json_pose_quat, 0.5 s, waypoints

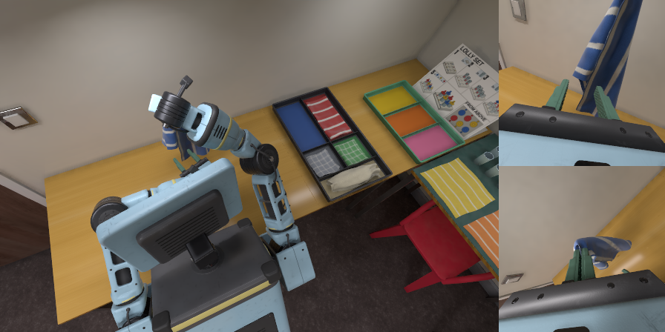R 598 -53 1295, 70 0 -72, -41 -82 -40, 3. L 520 -38 1114, 95 28 -15, 29 -96 0, 49. Base. Camera 9 -39 1943, 41 -22 -89, -41 -91 4
{"right": {"position": [0.598, -0.053, 1.295], "rotation": [0.115, -0.884, 0.278, -0.358], "gripper": 0.003}, "left": {"position": [0.520, -0.038, 1.114], "rotation": [0.094, -0.752, -0.111, -0.643], "gripper": 0.049}, "base": [0.000, 0.000, 0.000]}

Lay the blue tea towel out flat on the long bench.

{"right": {"gripper": 0.002}, "left": {"position": [0.570, -0.017, 1.113], "rotation": [0.017, -0.775, -0.020, -0.632], "gripper": 0.053}}
